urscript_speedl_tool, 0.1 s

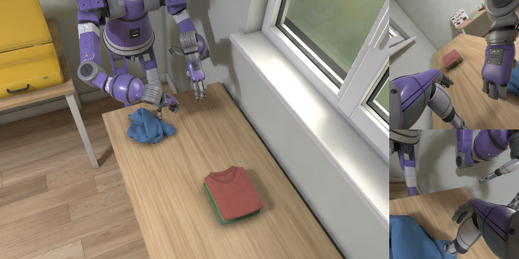R -97 1124 1019, -3 100 -3, 63 4 78, 56, tips 15 12 124, 21 82 126, 4 82 126, -13 83 122. L 30 1027 1080, 0 100 0, -40 0 92, 96, tips 15 12 123, 21 -106 124, 4 -106 125, -13 -107 122. Base. Camera 2013, 3 77 63, 100 -3 0

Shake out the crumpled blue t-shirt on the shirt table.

speedl(in_tool([-0.064, -0.007, 0.060, -0.09, -0.02, -0.35]), a=5) # right
rq_move(136) # right
set_thumb([0.000, 0.010, 0.000]) # right
set_index([0.000, -0.015, 0.000]) # right
set_middle([0.000, -0.015, 0.000]) # right
set_ring([0.000, -0.013, 0.000]) # right
speedl(in_tool([0.000, 0.000, 0.000, 0.00, 0.00, 0.00]), a=5) # left
rq_move(0) # left
set_thumb([0.000, 0.000, 0.000]) # left
set_index([0.000, 0.000, 0.000]) # left
set_middle([0.000, 0.000, 0.000]) # left
set_ring([0.000, 0.000, 0.000]) # left
set_base([0.000, 0.000, 0.00])
